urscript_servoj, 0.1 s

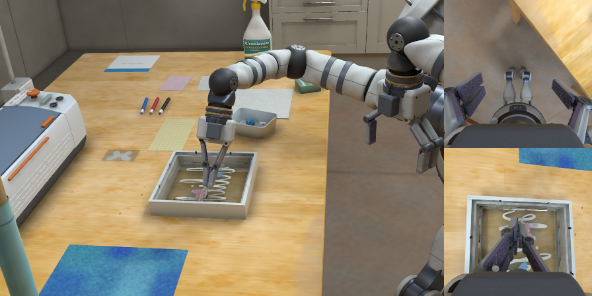R joints 153 70 66 89 -74 -69 -31, 533 -384 60, 42 22 -88, 69 -70 15, 0. L joints 158 11 101 86 126 108 -96, 344 -1 217, 0 0 -100, 0 -100 0, 120. Torso joints 291. Camera 1111 598 773, -47 -74 -48, -82 57 -8
servoj([2.6735, 1.2254, 1.1555, 1.5449, -1.2945, -1.2005, -0.5368]) # right
rq_move(255) # right
servoj([2.7519, 0.1871, 1.7645, 1.4940, 2.1922, 1.8783, -1.6719]) # left
rq_move(0) # left
set_torso([0.291])

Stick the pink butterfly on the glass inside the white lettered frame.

servoj([2.6440, 1.2177, 1.1507, 1.5055, -1.2400, -1.1996, -0.5683]) # right
